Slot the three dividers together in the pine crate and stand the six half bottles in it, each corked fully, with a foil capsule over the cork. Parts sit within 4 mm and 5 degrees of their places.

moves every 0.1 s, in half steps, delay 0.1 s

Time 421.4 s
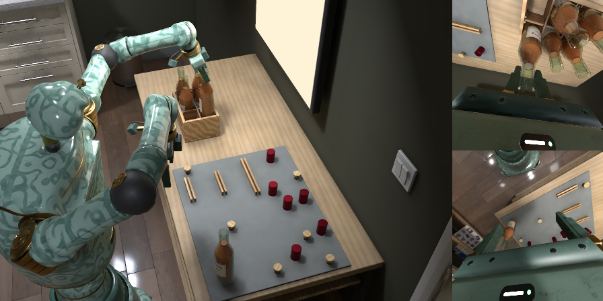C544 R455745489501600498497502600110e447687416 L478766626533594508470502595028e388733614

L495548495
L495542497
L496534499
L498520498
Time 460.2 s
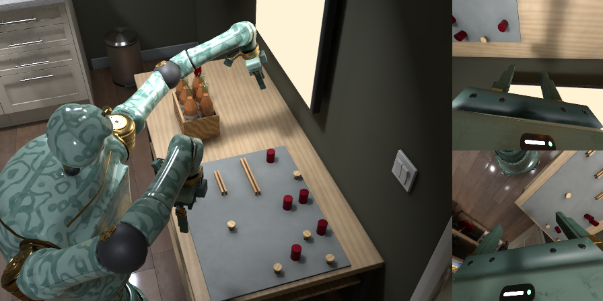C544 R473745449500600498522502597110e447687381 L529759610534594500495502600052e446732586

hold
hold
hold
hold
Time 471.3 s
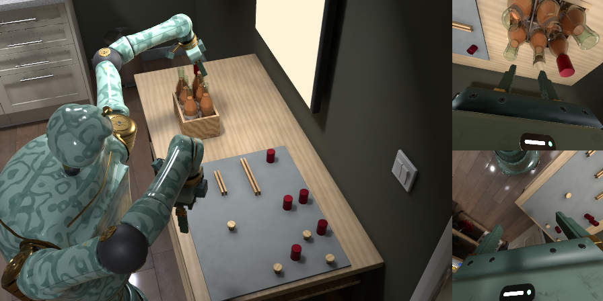C544 R473745449500600498522502597110e447687381 L475762634532594508469502595046e397720589

L539508396498500502500e497486496
L534516394497500505500e504490499
L534522393
L532526393496502503500
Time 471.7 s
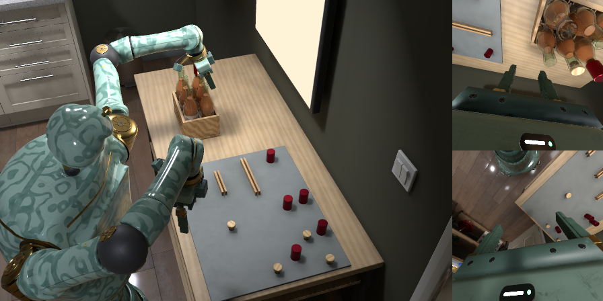C544 R473745449500600498522502597110e447687381 L483763612530595508469502595046e396716588

L528530396497502505500
L526534396e533498504
L526536396499500504500e538504508
L522536397497500505500e546506508
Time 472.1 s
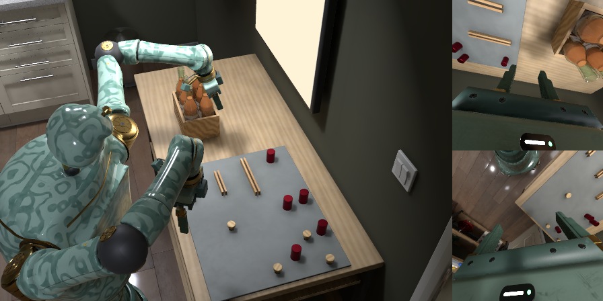C544 R473745449500600498522502597110e447687381 L490769590527596507470502595046e401714588

L520538397e552510509
L519538397498500502500
L519542397499500504500
L516546396497502505500
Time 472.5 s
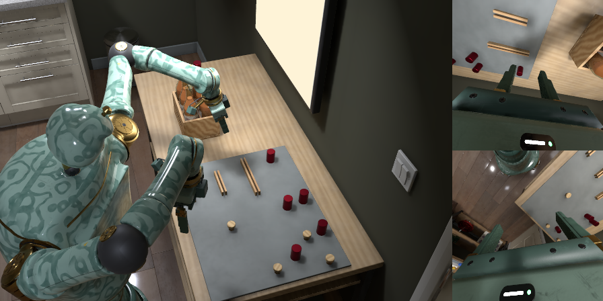C544 R473745449500600498522502597110e447687381 L495778568524597506469502595046e413716590

L517544398496502503500
L513544398498500502500
L511546399499500504500
L508548397499500504500
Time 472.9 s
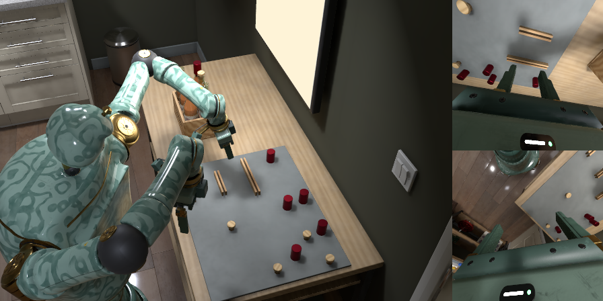C544 R473745449500600498522502597110e447687381 L498788546521598505469502595046e431725590

L508548397499500504500
L509548399498500502500
L509548401496500503500e580578445
L505548402498500502500
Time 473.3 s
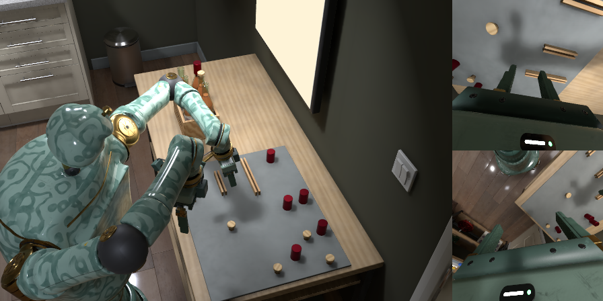C544 R473745449500600498522502597110e447687381 L500798524518598504469501595046e450746583

L500550405498500502500
L494552420
L494552442
L494544465
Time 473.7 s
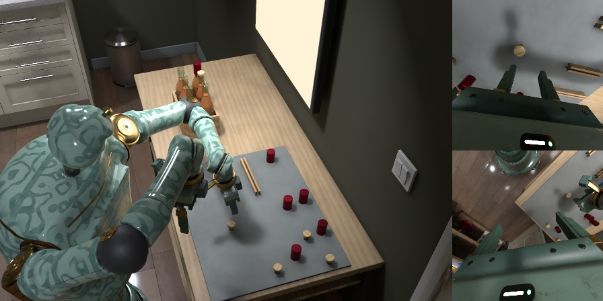C544 R474745449500600498522502597110e447687381 L501809504516599503469502595046e464760570

L497536484
L497524496
hold
hold
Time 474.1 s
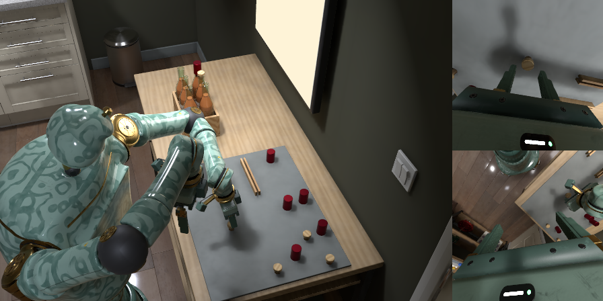C544 R473745449500600498522502597110e447687381 L500817499516599503469502595046e465765566

hold
L498508498
L497516496
L497520496
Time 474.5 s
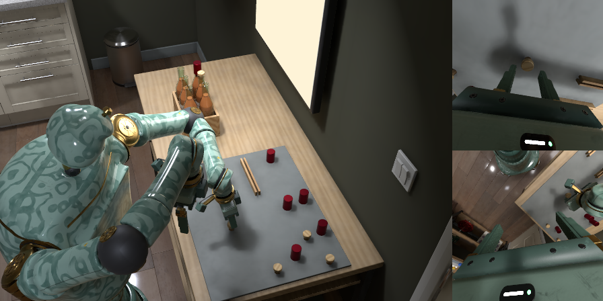C544 R473745449500600498522502597110e447687381 L500818499516599503469502595046e465766566

L498520498
L498518500
L500512500
hold
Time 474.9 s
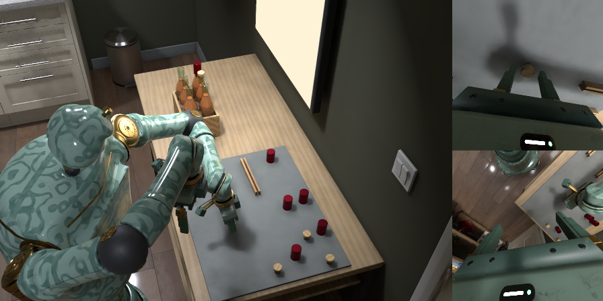C544 R473745449500600498522502597110e447687381 L500823499516599503469502595046e464768565

hold
L498498500502500500460
L498500500502500500460
L500500500500500500462
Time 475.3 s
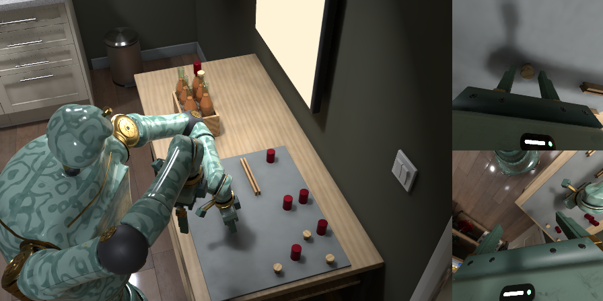C544 R473745449500600498522502597110e447687381 L500823499516599503469502595038e464768565

hold
L500496500
L500484500
L501470504
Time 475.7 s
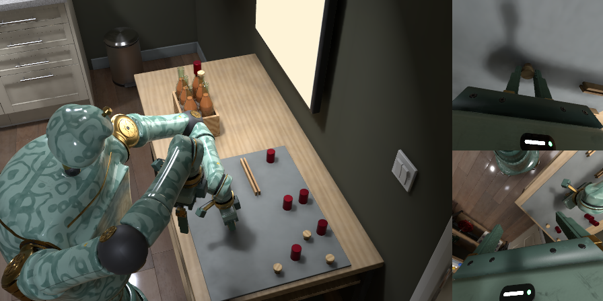C544 R473745449500600498522502597110e447687381 L500823499516599503469502595026e464768565

L500456520
L499444543
L501438565
L500438581
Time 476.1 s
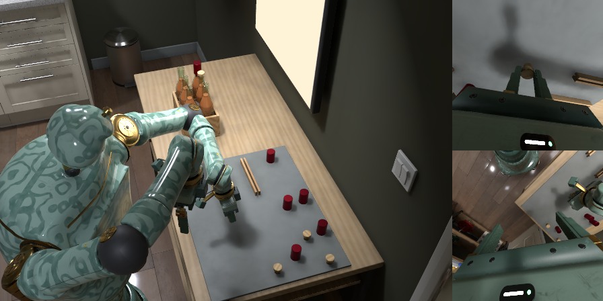C544 R473745449500600498522502597110e447687381 L500814503517599503469502595026e463762569

L499442587
L496444590
L492448593
L490450595
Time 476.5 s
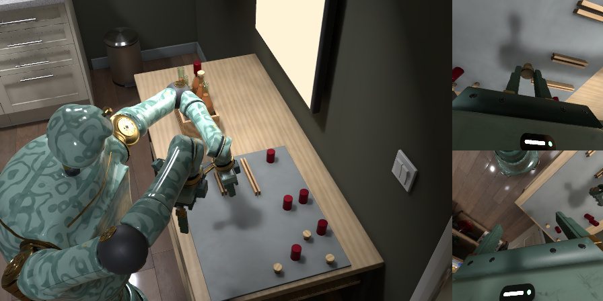C544 R473745449500600498522502597110e447687381 L500802521516599503469502595026e452747582

L488452595
L486454596
L487454598
L486454596
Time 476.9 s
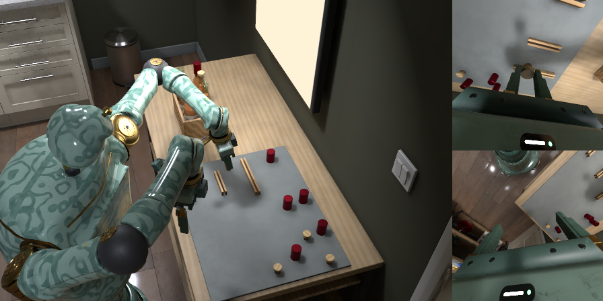C544 R473745449500600498522502597110e447687381 L497791542516599503469502595026e434729590

L485454598
L480456597
L478456593e438468495
L477454591e444482496
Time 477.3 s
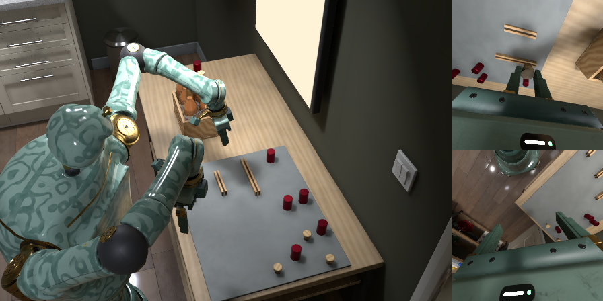C544 R473745449500600498522502597110e447687381 L494782563516599503469502595026e418716590

L478454593
L476456596
L474456596
L472456594
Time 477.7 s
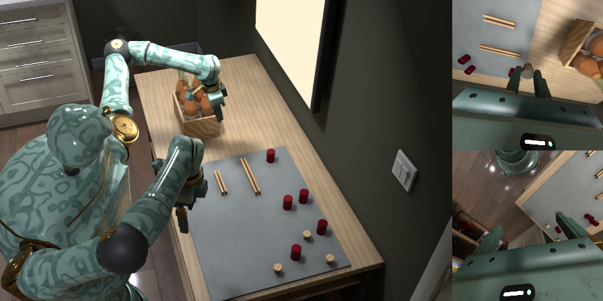C544 R473745449500600498522502597110e447687381 L489772583516599503469502595026e407712588

L472456592e477500496
L472458592e486504498
L470462595e492504499
L470466593e500504502
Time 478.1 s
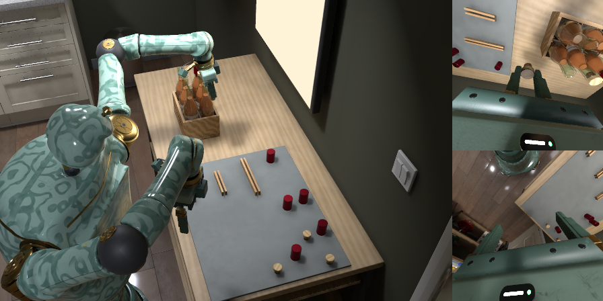C544 R473745449500600498522502597110e447687381 L483763604516599503469503595026e402711588

L474476582
L478488571
L484506549
L489518530
